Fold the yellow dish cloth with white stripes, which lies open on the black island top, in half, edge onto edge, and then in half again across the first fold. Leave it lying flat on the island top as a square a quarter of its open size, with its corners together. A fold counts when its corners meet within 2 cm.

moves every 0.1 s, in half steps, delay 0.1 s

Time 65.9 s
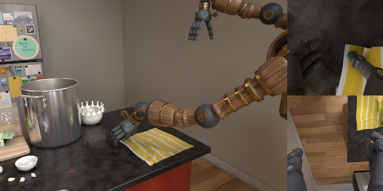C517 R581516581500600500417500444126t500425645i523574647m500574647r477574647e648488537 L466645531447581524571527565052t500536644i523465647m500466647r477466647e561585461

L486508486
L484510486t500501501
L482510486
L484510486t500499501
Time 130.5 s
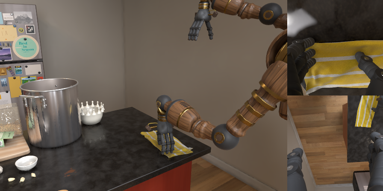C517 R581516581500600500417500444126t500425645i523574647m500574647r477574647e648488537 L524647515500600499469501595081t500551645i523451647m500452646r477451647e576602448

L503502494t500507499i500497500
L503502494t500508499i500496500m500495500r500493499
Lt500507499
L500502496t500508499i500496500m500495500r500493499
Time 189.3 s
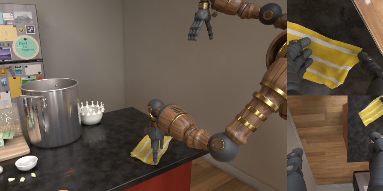C517 R581516581500600500417500444126t500425645i523574647m500574647r477574647e648488537 L514644495501600508488508401092t500556645i523445647m500445647r477445647e566598423

L505502513494492499500t500507500i500493500m500493500r500493500
L505502511494490499500t500504500i500497500m500497500r500497500
L505500511496490502500t500508500i500493500m500493500r500493500
L505500511496492502500t500506499
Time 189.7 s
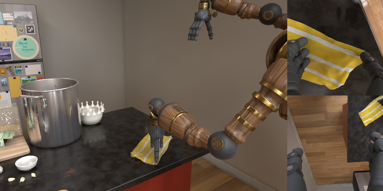C517 R580516581500600500417500444126t500425645i523574647m500574647r477574647e648488537 L515644497501600504495504400104t500562646i523439647m500440647r477439647e567599428

hold
L502502502
L500506500
L500512500t500501500
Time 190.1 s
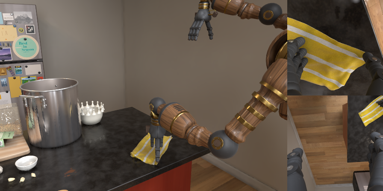C517 R581516581500600500417500444126t500425645i523574647m500574647r477574647e648488537 L515645498500600503497503400112t500565645i523436647m500436647r477435647e568600430

L500516498
L500514498
L500508500
Lt500502500i500498499m500498499r500498499
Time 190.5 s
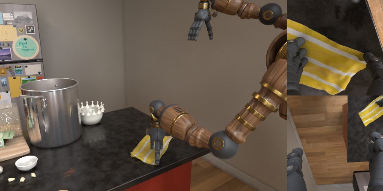C517 R581516581500600500417500444126t500425645i523574647m500574647r477574647e648488537 L515648498500600503497503400113t500566645i523436647m500436647r477435647e568600430

L500502498500500500500
L498502496t500504501i500497500m500496500r500497500
L499502494500502500500t500503500m500497500
L499502494t500504500i500497500m500497500r500497500
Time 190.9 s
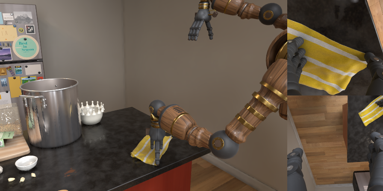C517 R581516581500600500417500444126t500425645i523574647m500574647r477574647e648488537 L515648498500600502496502400120t500570645i523432647m500432647r477432647e568600430

L499502494502502500500t500503500
L498502496502502500500t500503500
L498502496500502500500
hold
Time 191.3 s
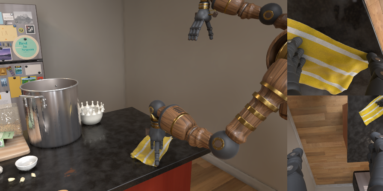C517 R581516581500600500417500444126t500425645i523574647m500574647r477574647e648488537 L514648497500600502495502400125t500574645i523431647m500431646r477431647e568600430

L500502500t500499500
hold
L500498500t500498501
L500484498t500497501
L496470500502502500500t500494501i500503500m500503500r500503500
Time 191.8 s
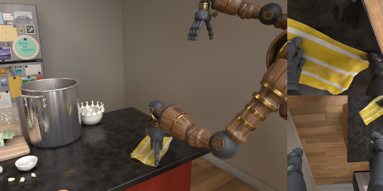C517 R581516581500600500417500444126t500425645i523574647m500574647r477574647e648488537 L514646497500600502495502400124t500573645i523431647m500431646r477431647e568600429

L481468508500510500500t500491502i500504501m500505501r500504501
L464476518498520500500t500485504i500508502m500508502r500508502
L453482525496524500500t500497500i500504500m500505500r500504500
L449484526498526500500t500496498i500503499
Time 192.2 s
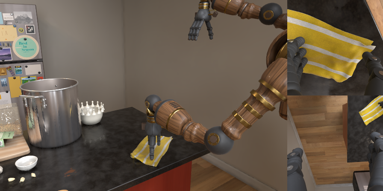C517 R581516581500600500417500444126t500425645i523574647m500574647r477574647e648488537 L507641500501600501482501402107t500562647i523437648m500438648r477437648e563596436

L447488524500526502500t500502498i500501499m500502499r500501499
L445492522500524502500t500497498i500503499m500503499r500506499
L449496522498524502500t500496500i500504500m500504500r500504500
L455498519498524502500t500497500i500505500m500505500r500504500
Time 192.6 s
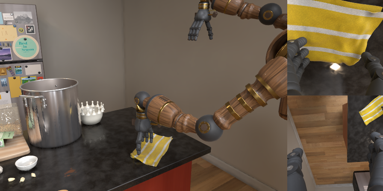C517 R580516581500600500417500444126t500425645i523574647m500574647r477574647e648488537 L495639505500600499464500407101t500561645i523441647m500441647r477442647e558589447

L475500511500514502500t500498500i500505500m500504500r500504500
Lt500498500
Lt500497500
L502498498t500499500m500501500
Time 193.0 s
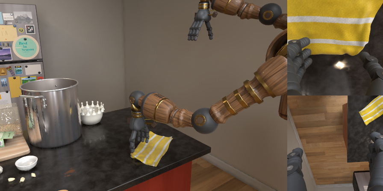C517 R580516581500600500417500444126t500425645i523574647m500574647r477574647e648488537 L492639507500600499458499409095t500558645i523445647m500445647r477445647e557586450

Lt500495500i500504500m500504500r500503500
Lt500498500i500501500m500501500r500501500
Lt500496500i500502500m500502500r500502500
L502498502t500500499i500498500m500499500r500499500
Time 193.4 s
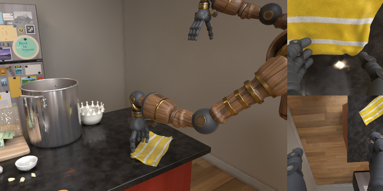C517 R581516581500600500417500444126t500425645i523574647m500574647r477574647e648488537 L492639507500600499458499409091t500555645i523447647m500447647r477447647e557586450

hold
L500498500
Lt500501500m500499500
hold
L502500498500508500500t500501500m500499500r500499500
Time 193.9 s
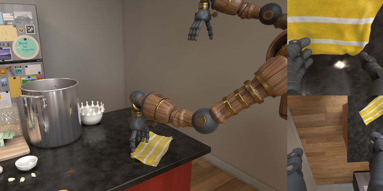C517 R581516581500600500417500444126t500425645i523574647m500574647r477574647e648488537 L492639507500600499458499409092t500556645i523446647m500446647r477446647e557586450

L507500495500520498500
L511500491502528498500t500501500i500499500m500499500r500499500
L511500489502530500500m500499500r500499500
L511502489500530500500m500498500r500498500
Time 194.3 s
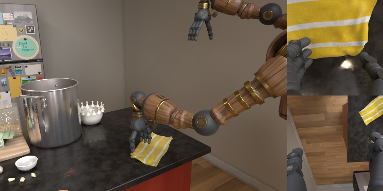C517 R581516581500600500417500444126t500425645i523574647m500574647r477574647e648488537 L494639506500600500442500419093t500556645i523445647m500445647r477445647e557588447

L513504489500530500500t500501500i500499500
L513502489500530500500t500501500
L513504489500530500500i500499500
L511502489500530500500t500502500i500498500m500499500r500499500
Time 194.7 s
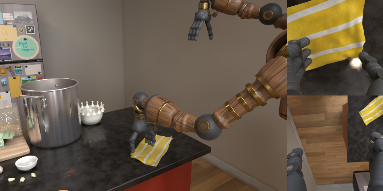C517 R581516581500600500417500444126t500425645i523574647m500574647r477574647e648488537 L497640503500600500424500434095t500557645i523444647m500444647r477444647e559591444

L512504487500530498500
L511504489500530498500m500499500r500499500
L511504491500530500500m500499500
L511504491500530500500t500501500i500499500r500499500
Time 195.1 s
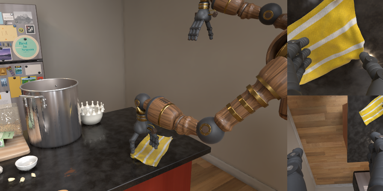C517 R581516581500600500417500444126t500425645i523574647m500574647r477574647e648488537 L499641501500600500411500454097t500558645i523443647m500443647r477443647e560592441

L509504491500528500500m500499500
L507510495500522500500
L504522496
L502524498
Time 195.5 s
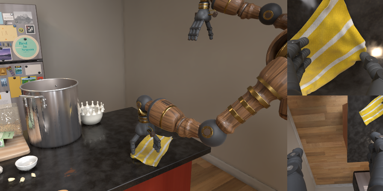C517 R581516581500600500417500444126t500425645i523574647m500574647r477574647e648488537 L501644500500600500405500468098t500559645i523443647m500443647r477443647e561594439

L500518500
L500510502
L500508500
L500506498
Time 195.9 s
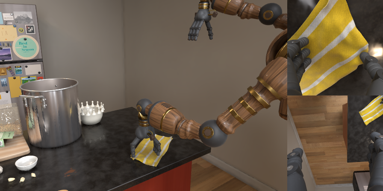C517 R581516581500600500417500444126t500425645i523574647m500574647r477574647e648488537 L501647500500600500405500468099t500559645i523442647m500443647r477443647e562594439

hold
L500504498500500498500t500503500i500498500m500498500r500498500
L498504498
L496504496500498498500t500505500i500496500m500496500r500496500
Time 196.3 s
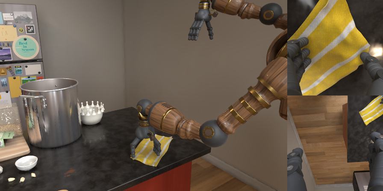C517 R581516581500600500417500444126t500425645i523574647m500574647r477574647e648488537 L500647500500600500405500468101t500561645i523441647m500442647r477442647e561594439

L496504496500496498500
L496504496500496498500t500506500i500495500m500496500r500496500
L496504496500496498500i500495500
L496504496t500506500i500494500m500496500r500496500
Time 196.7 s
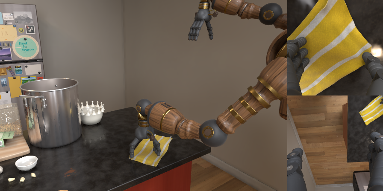C517 R581516581500600500417500444126t500425645i523574647m500574647r477574647e648488537 L500647499500600500406500466111t500566645i523436647m500438647r477438647e561594439

L496504496500496498500i500495499
L496504496t500505499i500495499m500497500r500496500
L496504496m500498500
L498504496500498498500t500503499i500499500
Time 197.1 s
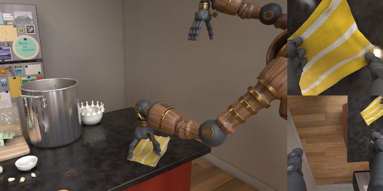C517 R581516581500600500417500444126t500425645i523574647m500574647r477574647e648488537 L499647499500600500407500464118t500570644i523431646m500434647r477434647e561593439

Li500502500r500499499
hold
Lt500501500
Lt500500501
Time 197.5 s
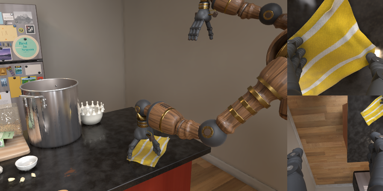C517 R581516581500600500417500444126t500425645i523574647m500574647r477574647e648488537 L499648498500600500407500464121t500572644i523433646m500433647r477433646e561593439

Lt500499501
L498492498t500498501
L498474498t500497501
L505466509500498500500t500496501i500502501r500502501
L517474524t500489503i500506502m500504501r500506502
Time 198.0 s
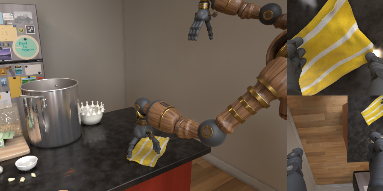C517 R580516581500600500417500444126t500425645i523574647m500574647r477574647e648488537 L499643499500600500407500463119t500570645i523433646m500433647r477433646e560593439

L528484536t500497500i500504500m500503500r500504500
L531488542t500497500i500504500m500504500r500504500
L531488546500498500500t500493498i500503499m500503499r500503499
L531488548t500493499i500504499m500503499r500504499
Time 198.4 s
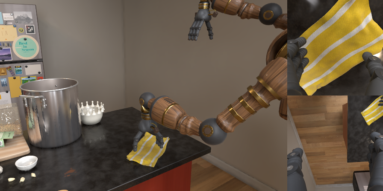C517 R581516581500600500417500444126t500425645i523574647m500574647r477574647e648488537 L506640508500600500407500462108t500563646i523439647m500438647r477439647e563594445

L533488548t500491500i500504500m500509500r500504500
L535490548500498500500t500496500i500505500m500505500r500505500
L534492550t500493500i500506500m500505500r500506500
L534494550m500505500
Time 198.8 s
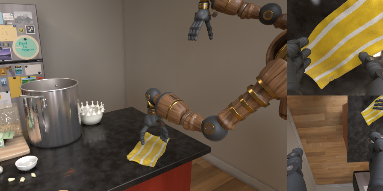C517 R581516581500600500417500444126t500425645i523574647m500574647r477574647e648488537 L513638519500600500408500461093t500556645i523445647m500445647r477445647e568595454

L535496548500498500500t500493500i500505500r500505500
L535498548t500494500i500506500m500505500r500506500
L535502548t500493500m500505500r500506500
L535502548500498500500t500494500i500505500m500505500r500506500
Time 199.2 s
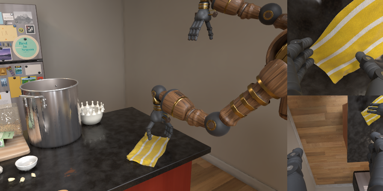C517 R581516581500600500417500444126t500425645i523574647m500574647r477574647e648488537 L520638530500600500408500461081t500549645i523451646m500450647r477451646e573594464

L533502548t500494500i500505500m500510500r500506500
L531504544t500494500i500505500m500505500r500505500
L529504542500500502500t500494500i500511500m500510500r500505500
L530506540500498504500t500494499i500505500m500505500r500505500
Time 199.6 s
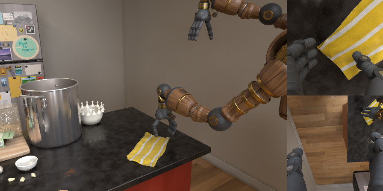C517 R581516581500600500417500444126t500425645i523574647m500574647r477574647e648488537 L527639540500600500408500460066t500543645i523458646m500458647r477457646e578592472

L521504529500498504500t500497499i500505500m500505500r500505500
L509500513t500496500i500504500m500503500r500505500
L502498500500500502500t500496500i500503500r500502500
Lt500490499i500505500m500506500r500504500
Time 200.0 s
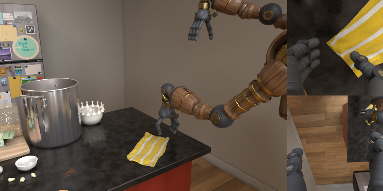C517 R581516581500600500417500444126t500425645i523574647m500574647r477574647e648488537 L530640544498600499409497459057t500538645i523463646m500463647r477462646e581592475

L500500498t500497500i500501500m500502500r500502500
L500512496t500502500m500499500
L503536492m500498500
L503542492t500503500
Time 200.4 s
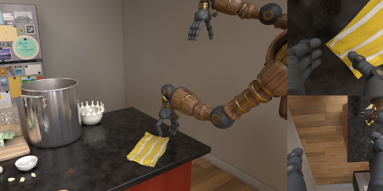C517 R581516581500600500417500444126t500425645i523574647m500574647r477574647e648488537 L530643543498600499409497459053t500536645i523465646m500465647r477464646e582593474

L501526494
L500512498
L502508498
L500506500t500498500i500501500m500501500r500501500
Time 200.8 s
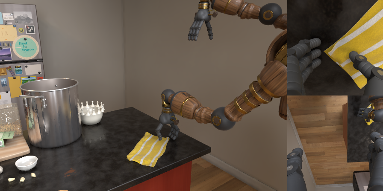C517 R581516581500600500417500444126t500425645i523574647m500574647r477574647e648488537 L530647542498600499409497459054t500537645i523465646m500465646r477464646e582593473

L498506498t500493499i500503500m500504500r500503500
L494506497t500487498i500506499m500506499r500506499
L493506495t500481496i500511499m500511499r500511499
L491506495498500502500m500511499
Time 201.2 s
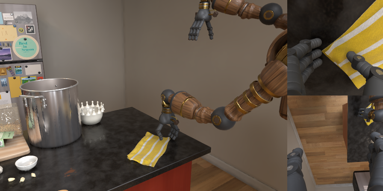C517 R581516581500600500417500444126t500425645i523574647m500574647r477574647e648488537 L530648542498600500409498459040t500527643i523469646m500469646r477470646e581593473

L493504495t500485496i500511499m500512499r500510499
L493504495t500488497i500510499m500511499r500510499
L495504495t500493499
L495502495i500506500m500506500r500506500
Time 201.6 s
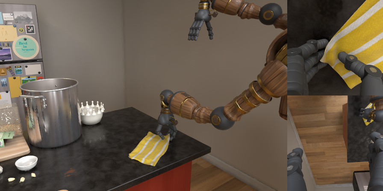C517 R581516581500600500417500444126t500425645i523574647m500574647r477574647e648488537 L528648542497600499409497459013t500512640i523481645m500481645r477480645e581593473

L495502495500500502500t500501502i500503500
Lt500503503i500501501m500501501r500501501
L498502498t500504503
Lt500504502i500499501
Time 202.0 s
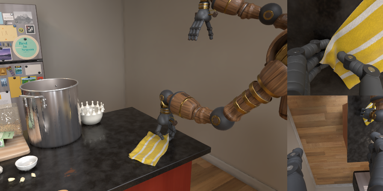C517 R581516581500600500417500444126t500425645i523574647m500574647r477574647e648488537 L528648541497600499409497459013t500514642i523483645m500483645r477483645e580593472

Lt500503502r500500501
Lt500503502
Lm500499501r500499501
Lt500502501
L500504498498500500500m500500501
L498504498
Lt500503501i500498501m500498501
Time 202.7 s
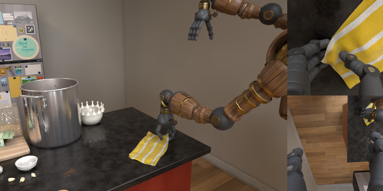C517 R581516581500600500417500444126t500425645i523574647m500574647r477574647e648488537 L528647541497600499409496459016t500517644i523483646m500483646r477482646e580593473

L495504495498500502500i500499501m500499501
Lm500499500
L493506495t500498500i500501500m500502500r500501500
L493506495500500502500t500492497i500504499m500505499r500504499
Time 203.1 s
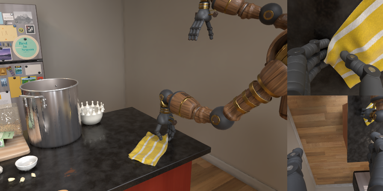C517 R581516581500600500417500444126t500425645i523574647m500574647r477574647e648488537 L527647541496600498409496459020t500519645i523481647m500481647r477482646e580592473

L493506495t500485494i500508497m500509497r500507497
L493506495498500502500t500480491i500511496m500511496r500511496
L493504495i500509497m500509497
L494500497i500506499m500507499r500506499
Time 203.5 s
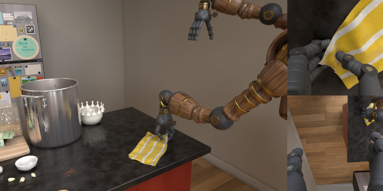C517 R581516581500600500417500444126t500425645i523574647m500574647r477574647e648488537 L525648540495600497409495459000t500506640i523490644m500488644r477490643e579592472

L496500498i500504499
L494502497t500492497i500503500m500510498r500503500
L494502497t500492497i500503500m500511497r500503500
hold
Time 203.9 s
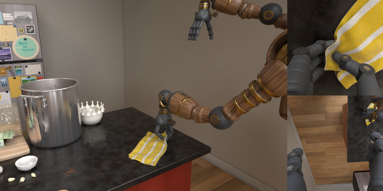C517 R581516581500600500417500444126t500425645i523574647m500574647r477574647e648488537 L525648540495600498409495459000t500503639i523494643m500486646r477494643e579592472

Lt500492496i500503499m500513496r500503499
Lt500491496
L498504498
Lm500514496
Li500501500r500502500
Lt500491495
L496498496i500502500m500515495
